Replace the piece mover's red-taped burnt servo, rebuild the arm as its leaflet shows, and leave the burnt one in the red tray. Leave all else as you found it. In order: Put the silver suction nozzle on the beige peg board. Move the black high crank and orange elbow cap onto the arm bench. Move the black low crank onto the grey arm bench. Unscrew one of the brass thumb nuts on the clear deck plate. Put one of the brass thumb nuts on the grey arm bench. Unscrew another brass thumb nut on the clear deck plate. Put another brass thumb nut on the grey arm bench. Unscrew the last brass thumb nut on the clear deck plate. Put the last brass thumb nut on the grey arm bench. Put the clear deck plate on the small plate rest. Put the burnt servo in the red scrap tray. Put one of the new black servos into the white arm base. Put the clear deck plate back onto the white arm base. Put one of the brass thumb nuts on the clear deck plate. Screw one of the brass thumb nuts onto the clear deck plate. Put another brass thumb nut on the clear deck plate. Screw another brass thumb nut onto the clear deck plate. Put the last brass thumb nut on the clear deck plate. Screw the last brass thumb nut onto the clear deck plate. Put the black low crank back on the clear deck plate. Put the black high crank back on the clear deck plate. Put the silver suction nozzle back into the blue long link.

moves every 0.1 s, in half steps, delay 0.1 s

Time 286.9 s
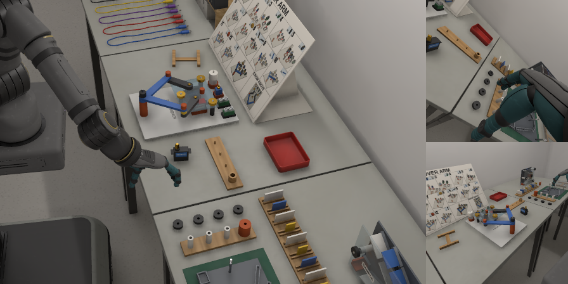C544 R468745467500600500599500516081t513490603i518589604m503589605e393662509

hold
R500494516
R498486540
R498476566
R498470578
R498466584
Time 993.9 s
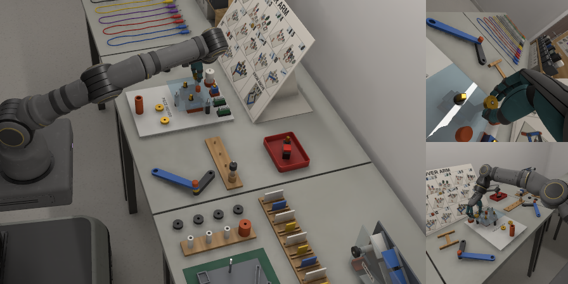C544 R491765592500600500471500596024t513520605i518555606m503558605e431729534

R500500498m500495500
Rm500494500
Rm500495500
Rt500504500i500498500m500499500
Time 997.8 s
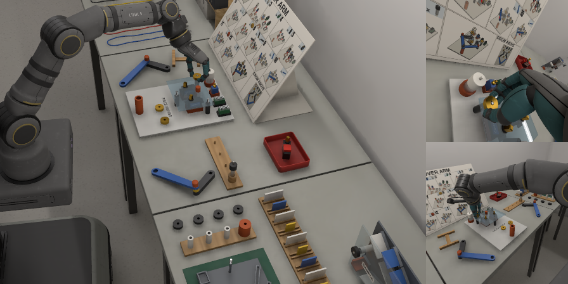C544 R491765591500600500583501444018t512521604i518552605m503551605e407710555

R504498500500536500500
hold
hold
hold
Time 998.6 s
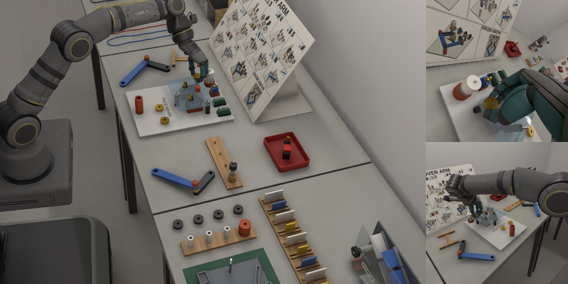C544 R491765591500600500567500426019t512521604i518552605m503551605e411715559

hold
hold
Rt503512497i499493498m500498499
Rt501503500i500498500m500499500
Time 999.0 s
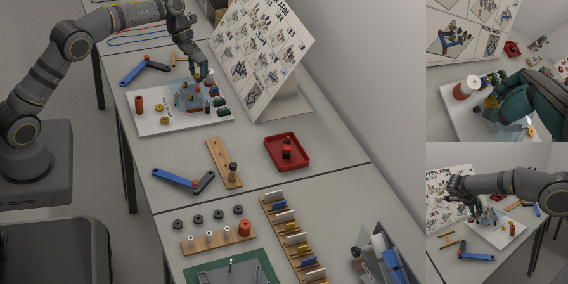C544 R491765591500600500567500426020t512519605i518553605m503551605e410715559

Rt500499500i500501500m500501500
Rt500499500i500501500m500502500
Rt500499500i500502500m500503500
Rt500498500i500503500m500503500
Rt501494500i500508500m500509500
Rt501493499i500508500m500510500
Rt501496500i500507500m500508500
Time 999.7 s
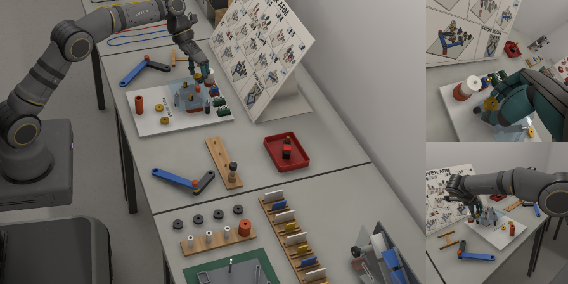C544 R492766591500600500567500426031t512515605i518558605m503558605e410715559

Rt500501500
R500496500
R500488500
R498480500500496500500
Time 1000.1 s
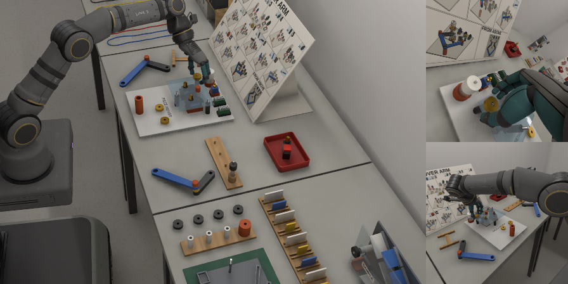C544 R492765591500600500567500426037t512514605i518563605m503564605e411715559

R498476500500480500500
R500478500500460500500
R500486500500436500500
R500492500500418500500
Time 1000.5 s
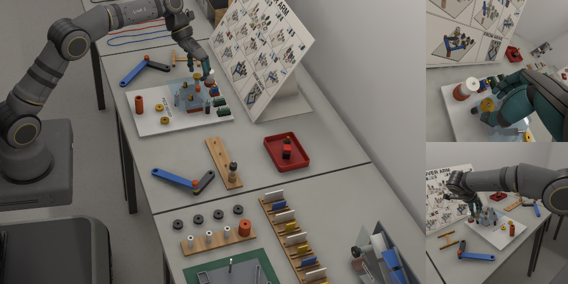C544 R491762591500600500578500437037t512515605i518564605m503564605e408711556

R500496500500406500500
R500498500500402500500
R500498500502400500500
R500498500502400498500
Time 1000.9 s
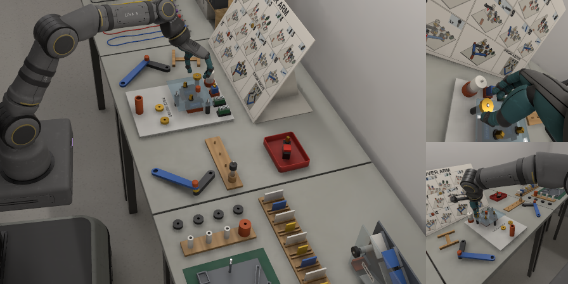C544 R491762592499600500597500476037t512515605i518564605m503564605e404705550

R500498498502398498500
R500498498502398498500
R500498498500400500500
R500496498500400500500
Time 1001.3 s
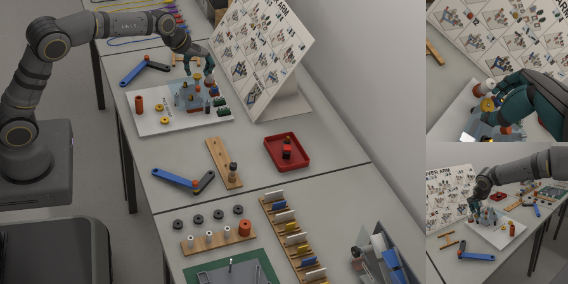C544 R491762592500600500596500529037t512515605i518564605m503564605e402701541

R500498500500400500500
R502496500502398500500
R502498500504398500500
R502496498504398502500
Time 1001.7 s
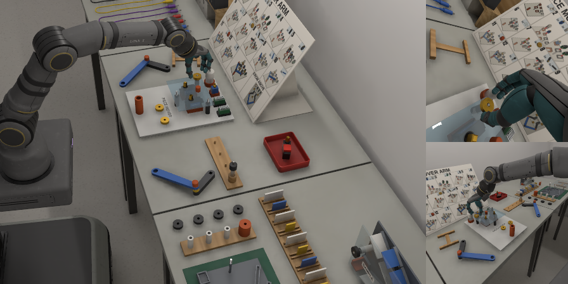C544 R491762592501600498563501578037t512515605i518564605m503564605e409704531

R500498498504398502500
R500498498502398502500
R500498498502398502500
R500500496502402500500
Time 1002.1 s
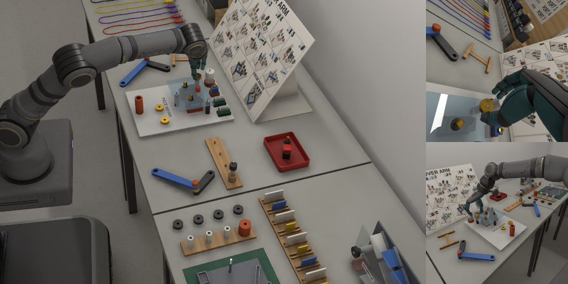C544 R491762592500600499521500598037t512515605i518564605m503564605e418711528

R500502496502414500500
R500504496500432500500
R500510496500458502500
R498516498
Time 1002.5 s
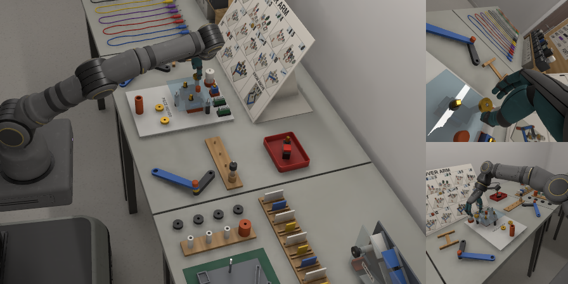C544 R491762591501600500477500597037t512515605i518564605m503564605e429724533

R498520498
R498518498
R500512498
hold
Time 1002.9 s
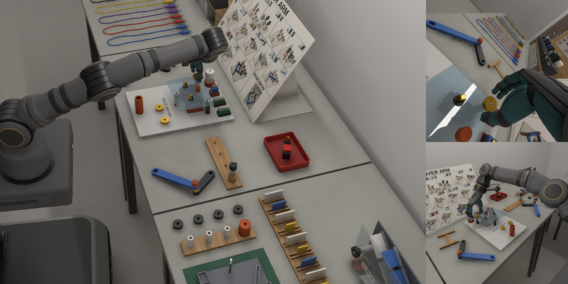C544 R491765591500600500471500596037t512515605i518564605m503564605e431728535

hold
hold
R500500500
hold
hold
R500502500
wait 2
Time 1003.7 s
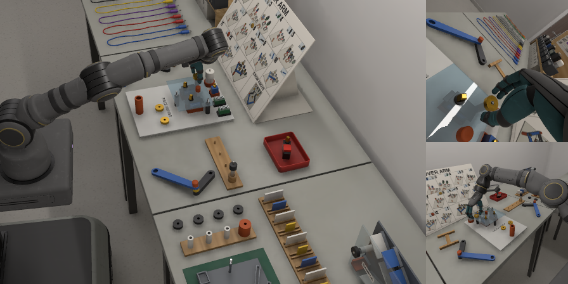C544 R491765591500600500471500596037t512515605i518564605m503564605e431728535

hold
R500498500t500502500i500499500m500499500
Rt500506500i500495500m500495500
hold
Rt500505500i500495500m500495500
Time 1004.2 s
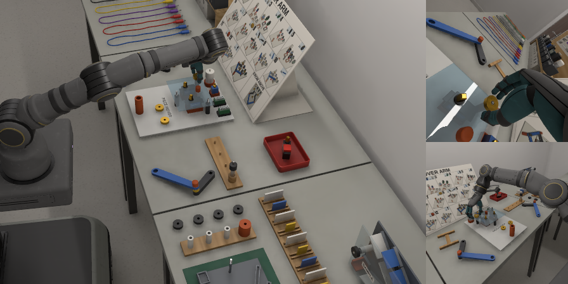C544 R491766592500600500471500596031t512518605i518561605m503561605e431728535

Rt500505500i500495500m500495500
Rt500502500i500495500m500495500
Rt500499500i500495500m500495500
Ri500495500m500495500
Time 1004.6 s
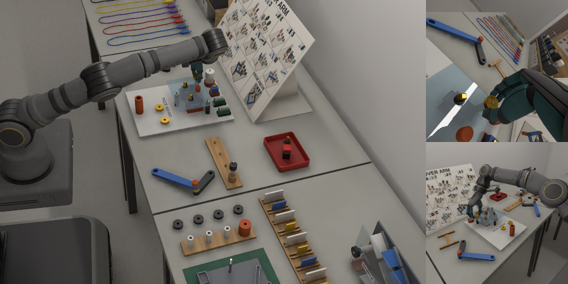C544 R491765591500600500471500596022t512520605i518555606m503555605e431728535

Ri500499500m500495500
Rm500494500
Rt500503499i500497499m500499499
Rt501510498i500493498m500498498
Rt501515496i500490497m500496497
Rt501513497
hold
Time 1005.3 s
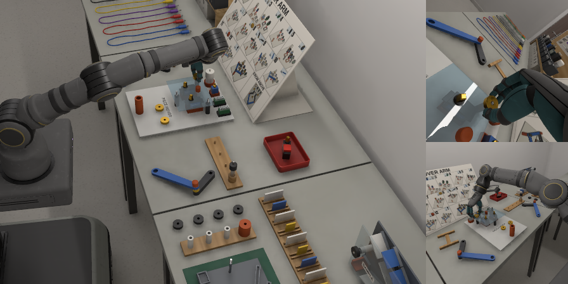C544 R491766592500600500471500596019t512521604i518553605m503551605e431728535

Ri499490497
hold
Rt501512497
R500498496
Rt501513497i499490497
hold
Rt502515496i499488496m501495498
Rt502516496
Ri500487496
Rm500494498
R500498498500504500500
R500498498500518500500
R500498498500534500500
R500498496500546500500
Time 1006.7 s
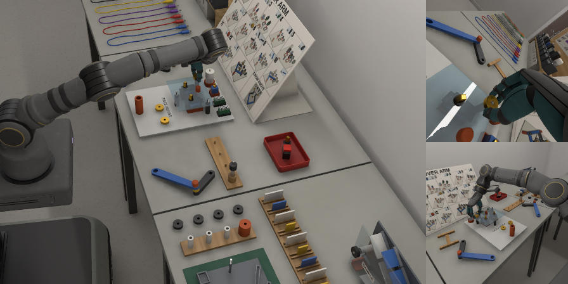C544 R491766592500600500475500597018t512522604i519553606m503551605e431728534

R500498496500552500500
R500498496500554500500
R500498496500554500500
R500498496500554500500
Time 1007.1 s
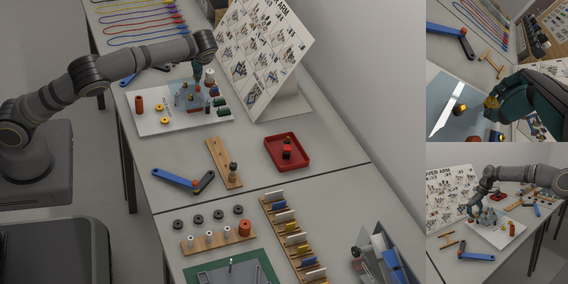C544 R491765592500600500501500600018t511522604i519553606m503551605e426719529

R502498498500554498500
R502498498500556498500
R502498498500556500500t505516496
R502498498500554500500
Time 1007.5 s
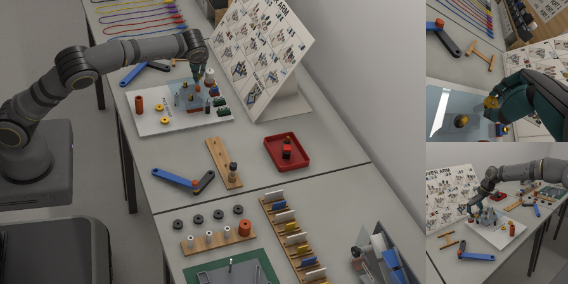C544 R491766592500600500529500596018t511522604i519553606m503551605e419712527

R502498498500554500500
R500498498500554500500
R500498500500554500500
R500498498500554500500
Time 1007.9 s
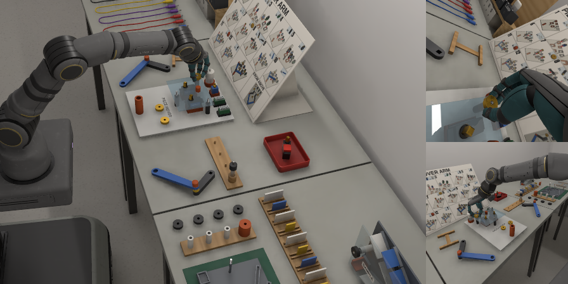C544 R491766591500600500558500581018t513522605i519553606m503551605e412706530

R500498500500554498500t503516495m501496498
R500498500500552498500
R500498500500552498500
R500498500500552500500
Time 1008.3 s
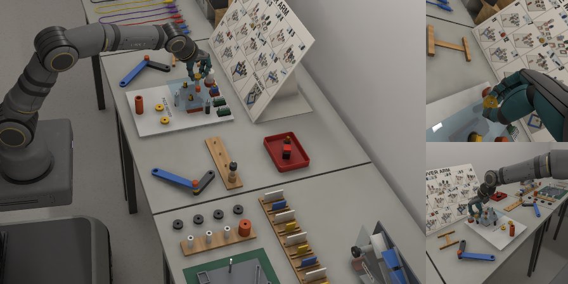C544 R491766591500600500578500562018t513521604i519553606m504551605e406703534

R500498500500554500500
R500498500500554500500
R500498500500554500500
R500498500500554500500
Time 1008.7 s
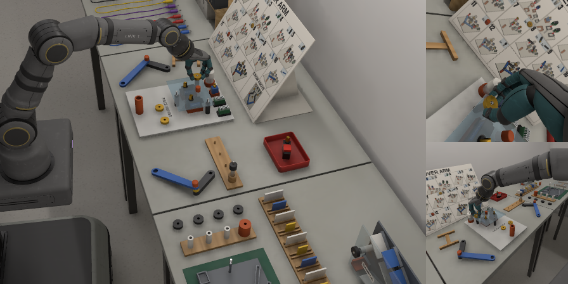C544 R491766591500600500591500541018t512521604i519553606m504551605e403702538

R500496500500554500500
R500496500500554500500
R500496500500554498500
R502498500500554498500
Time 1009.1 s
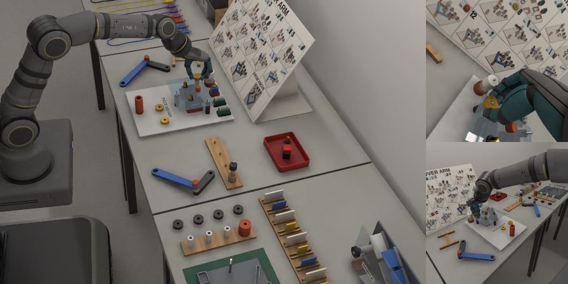C544 R491765591500600501599500510018t512521604i519553606m504551605e401702544

R502498500500554498500
R502498500500554500500
R500498500498554500500
R500498500498554500500t505517495m500497499
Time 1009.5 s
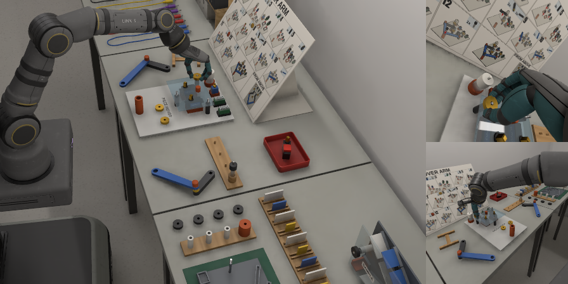C544 R491766591500600501598500482018t512521604i519552605m504551605e402704549

R500498502498554500500
R502498500500554500500
R502498500500554500500
R502498500500554500500
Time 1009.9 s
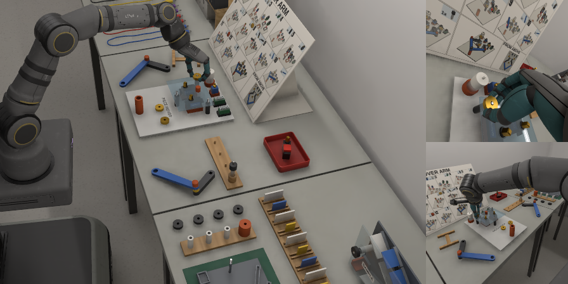C544 R491765591500600501589500455018t512521604i519552605m504551605e404707554

R502498500500554500500
R500498500500554500500
R500498500500550500500
hold
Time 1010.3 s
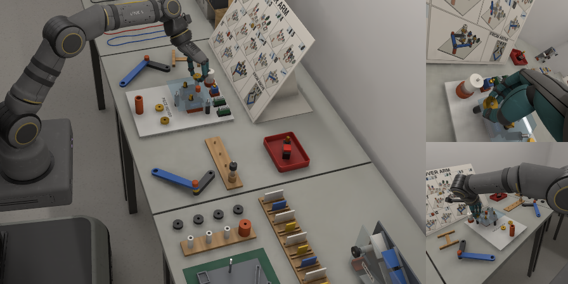C544 R491765591501600501575500434018t512521604i519552605m504551605e406711558

R500498502500520502500
hold
hold
R502498502500500500500
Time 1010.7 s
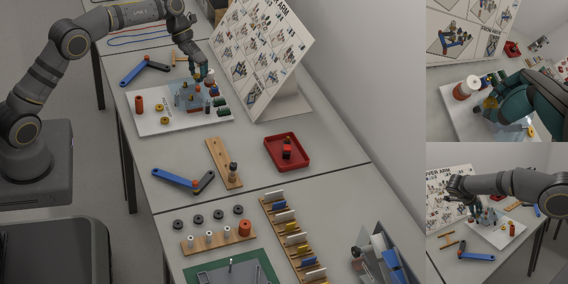C544 R491765591500600500567500425018t512521604i519552606m504551605e409715561

Rt506517495i498487495
hold
R500500498500500500500
hold
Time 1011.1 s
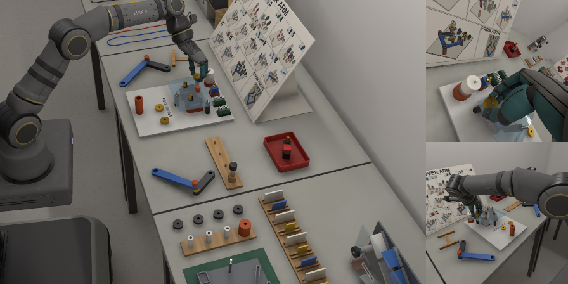C544 R491765591501600500567500425018t513521604i517552605m504551605e409715561

hold
hold
hold
R500500498500500500500
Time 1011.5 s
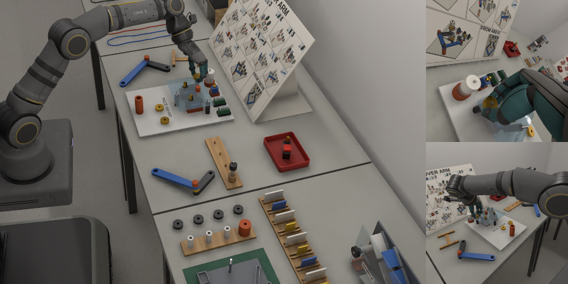C544 R491766591501600500566499425018t514521604i517552605m504551605e409715561

Rt502518495i500488495
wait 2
Rt501511498i500492498m500499500
Rt500503500i500498500
Rt500499500i500501500m500501500
Rt500499500i499501500m500502500
Rt500498500i499502500m500503500
Rt500498500i500502500m500503500
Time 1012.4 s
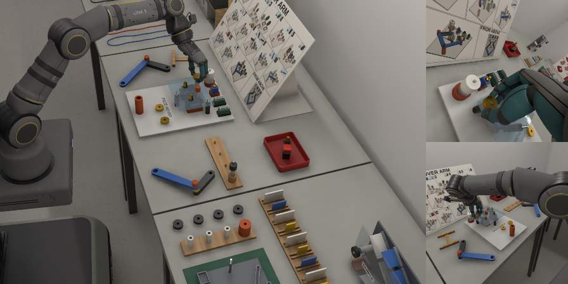C544 R491766591501600500566499425022t514519605i517555606m504552605e409715561

Rt500494500i500508500m500509500
Rt500494500i500508500m500510500
Rt499497500i500507500
Rt499500500
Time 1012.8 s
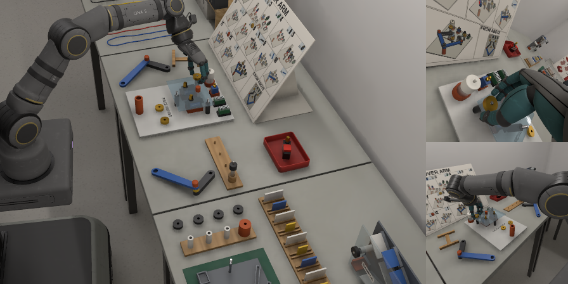C544 R491766591501600500566499425035t514514605i517562606m504561605e409715561

hold
Rm500501500
R500496500
R500488500
R500480500500494502500
R500476500500480502500
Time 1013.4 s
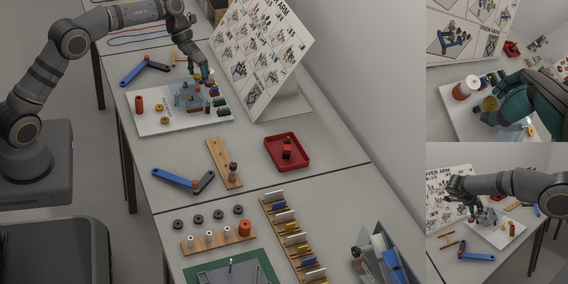C544 R491765591501600500566499425037t513515605i517564606m504564605e409715561

R500478498500460502500
R500486498500436500500
R500492498500418500500
R500496500500406500500
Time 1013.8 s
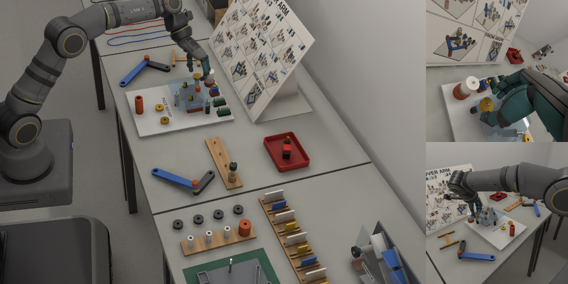C544 R491762591500600500578500437037t513515605i517564606m504564605e406711558

R500498500500400500500
R500498500502398500500
R500498500502398500500
R500498500502400498500
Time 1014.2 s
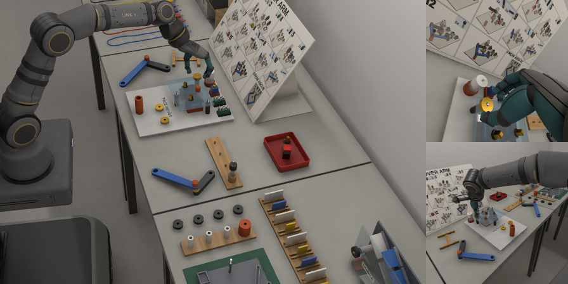C544 R491762591500600500598500483037t513515605i517564606m504564605e401704549

R500498498502400498500
R500498498502400498500
R502498498500400500500
R502498500500398500500
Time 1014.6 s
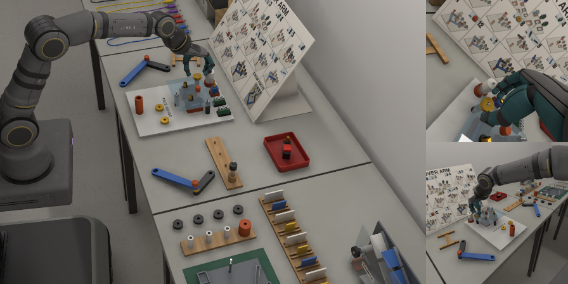C544 R491762591500600500594500535037t513515605i517564606m504564605e401701540

R502498500502398500500
R500498500504398500500
R500496498504398502500
R500496498502398502500
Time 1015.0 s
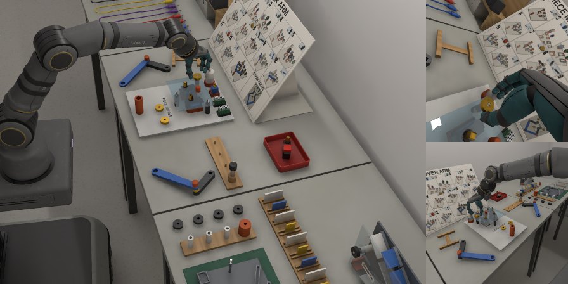C544 R491762591501600499558501582037t513515605i517564606m504564605e411705531

R500496498502398502500
R500498498502398502500
R500500498502402502500
R500500496502414500500
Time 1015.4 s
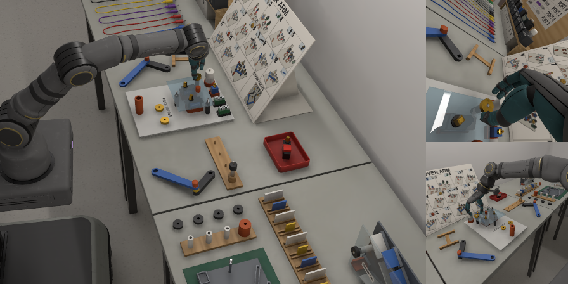C544 R490762591500600499514501599037t513515605i517564606m504564605e420713530

R500504496500432500500
R500510496500458500500
R500516498
R498520500
